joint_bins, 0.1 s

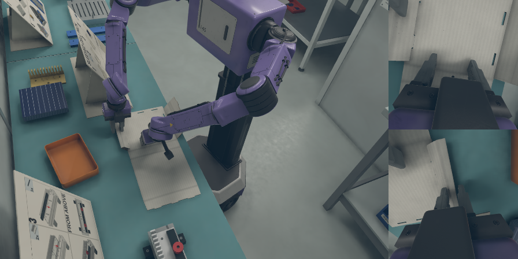R joints 93 6 58 70 -60 -71 7, 551 -17 889, 7 -2 -100, 96 -28 8, 22. L joints 98 34 46 94 -34 -41 -68, 463 91 870, -12 -49 -86, -97 24 0, 66. Torso joints 834. Base. Camera 877 742 1820, -46 -47 -75, -78 61 10

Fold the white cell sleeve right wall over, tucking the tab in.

129 129 128 131 127 129 129 59 128 128 128 128 128 128 128 179 128 128 128 128
